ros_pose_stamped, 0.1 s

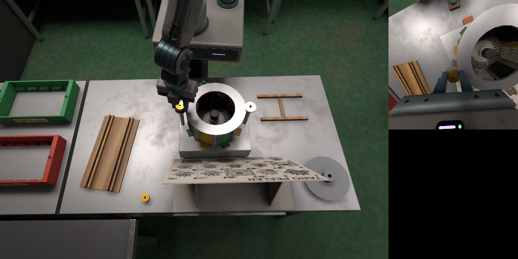R 440 20 202, 0 0 -100, 18 98 0, 29. Base. Camera 826 124 848, -43 -7 -90, -11 99 -3
pose: {position: {x: 0.4397, y: 0.0196, z: 0.2018}, orientation: {x: -0.088, y: -0.996, z: -0.001, w: 0.000}}
gripper: {position: 0.0289}
base: {forward: 0.0000, left: 0.0000, turn_left: 0.000}

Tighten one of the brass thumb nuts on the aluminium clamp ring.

pose: {position: {x: 0.4405, y: 0.0184, z: 0.2018}, orientation: {x: -0.071, y: -0.997, z: 0.000, w: 0.000}}
gripper: {position: 0.0429}
